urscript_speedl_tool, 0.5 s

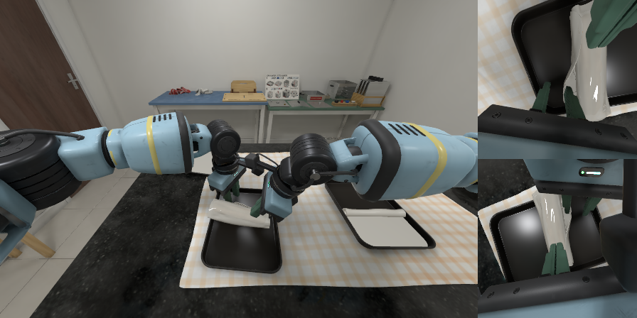R 44 350 261, -40 90 15, 21 -7 98, 0. L -20 377 335, 9 100 4, -54 8 -84, 29. Base. Head 0 35. Camera 398, 0 57 82, 100 0 0

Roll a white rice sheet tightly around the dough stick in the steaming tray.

speedl(in_tool([0.000, 0.000, 0.000, 0.00, 0.00, 0.00]), a=5) # right
rq_move(243) # right
speedl(in_tool([0.000, -0.001, 0.008, 0.00, 0.00, 0.00]), a=5) # left
rq_move(189) # left
set_base([0.000, 0.000, 0.000])
set_head([0.00, 0.00])
